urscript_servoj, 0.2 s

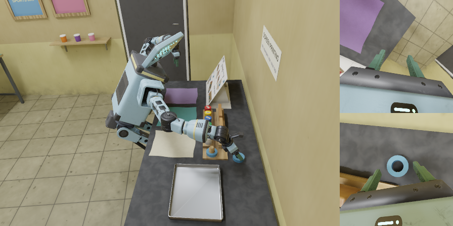R joints 102 91 -72 58 111 -63 -38, 453 -777 53, 51 1 -86, 0 -100 -1, 88. L joints 155 66 -98 123 -68 100 -121, 402 301 183, 0 0 -100, 0 100 0, 60. Torso joints 309. Base. Camera -110 -1704 1112, 16 80 -58, 96 -26 -9
servoj([1.7889, 1.5856, -1.2589, 1.0046, 1.9355, -1.0922, -0.6716]) # right
rq_move(51) # right
servoj([2.7090, 1.1443, -1.7157, 2.1514, -1.1819, 1.7474, -2.1159]) # left
rq_move(116) # left
set_torso([0.309])
set_base([0.000, 0.000, 0.0000])

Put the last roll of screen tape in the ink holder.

servoj([1.7587, 1.5664, -1.2791, 0.9870, 1.9656, -1.0488, -0.6912]) # right
set_base([0.000, 0.000, -0.0002])
